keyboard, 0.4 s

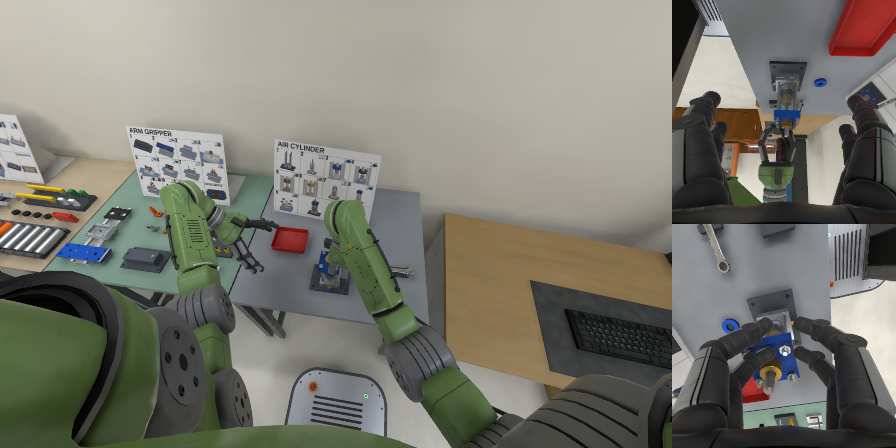R 19 681 327, -1 100 0, -34 0 -94, 20, tips 18 -18 146, 18 18 147, -18 19 147, -18 -18 146. L -216 643 379, 64 76 -10, 15 0 99, 126, tips 18 74 147, 18 -74 147, -18 -74 147, -18 74 147. Base. Camera 845, 0 81 59, 100 0 0

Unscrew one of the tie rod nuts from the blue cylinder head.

R> a8 f1 s8 e38
